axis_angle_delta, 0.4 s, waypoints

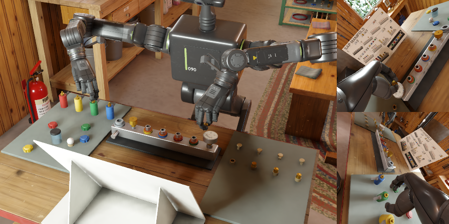R 435 -329 98, 0 1 -100, 65 76 0, 43, tips 15 18 124, 24 75 125, 6 75 125, -10 40 66, -22 39 59. L 510 147 138, 0 1 -100, -92 38 0, 6, tips 15 -35 124, 23 -55 125, 6 -56 125, -10 -43 56, -22 -42 51. Base. Camera 1540 442 896, -77 -32 -56, -38 92 0

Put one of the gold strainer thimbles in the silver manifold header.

right position: 0.0 0.0 0.0; thumb: 0.0 -0.1 0.0; index: 0.0 0.0 0.0; middle: 0.0 0.0 0.0; little: 0.0 0.0 0.0
left position: 0.0 -3.8 -3.0; rotation: -0.98 -0.21 0.06 0.4; gripper: 0.0; thumb: 0.1 -1.3 -0.5; index: -0.2 0.7 -0.2; middle: -0.1 0.8 -0.4; ring: 0.0 0.0 0.0; little: 0.1 0.1 0.0
base: 0.0 0.0 0.0
